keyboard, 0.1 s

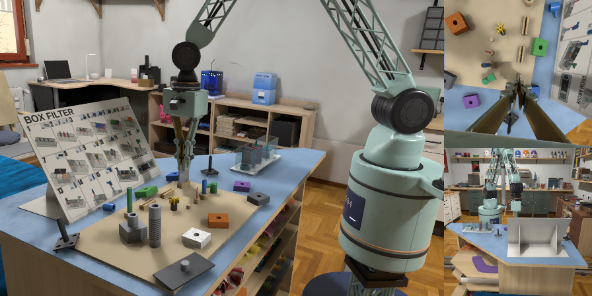R -102 377 1056, 0 100 0, -88 0 47, 3. Base. Camera 465, 2 29 96, 100 -6 0

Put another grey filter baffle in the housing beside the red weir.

> r10 w1 x3
